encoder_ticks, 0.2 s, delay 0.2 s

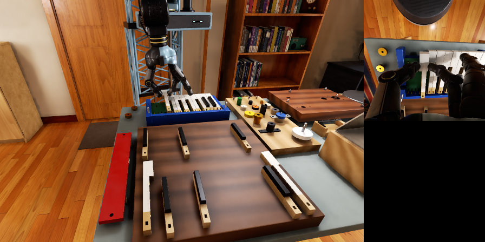R joints 30 40 8 137 -7 6 -92, 452 -142 48, 0 8 -100, 26 96 8, 17, tips 0 -22 175, 30 94 177, 0 18 178, -30 98 175. Torso joints 579. Camera 1136 -387 337, -78 37 -51, 42 91 1
2391,2501,2138,3601,1967,2117,1002,17,0,-22,175,30,94,177,0,18,178,-30,98,175,579

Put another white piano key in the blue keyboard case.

2373,2521,2124,3598,1968,2096,1012,2,0,-11,171,30,95,177,0,-1,170,-30,98,175,579
